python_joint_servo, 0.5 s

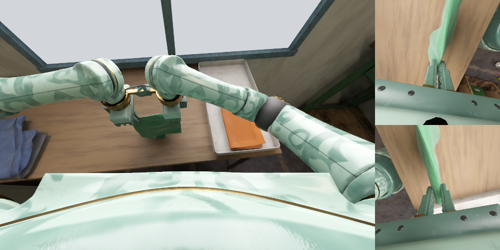R joints 57 2 -69 103 106 -145 46, 366 49 950, 7 2 -100, 99 11 8, 15. L joints 69 51 -80 132 102 -112 32, 351 185 953, 8 0 -100, -99 -11 -8, 5. Torso joints 370. Base. Head 0 64. Camera 117 0 1385, 44 0 -90, 0 -100 0
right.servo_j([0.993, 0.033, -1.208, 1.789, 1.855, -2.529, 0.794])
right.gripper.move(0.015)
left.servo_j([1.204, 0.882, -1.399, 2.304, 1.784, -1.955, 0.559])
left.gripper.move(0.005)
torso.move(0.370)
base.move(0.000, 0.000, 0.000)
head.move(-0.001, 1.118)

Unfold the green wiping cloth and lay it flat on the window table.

right.servo_j([1.037, 0.043, -1.229, 1.800, 1.884, -2.505, 0.807])
right.gripper.move(0.007)
left.servo_j([1.221, 0.882, -1.399, 2.313, 1.804, -1.966, 0.573])
left.gripper.move(0.004)
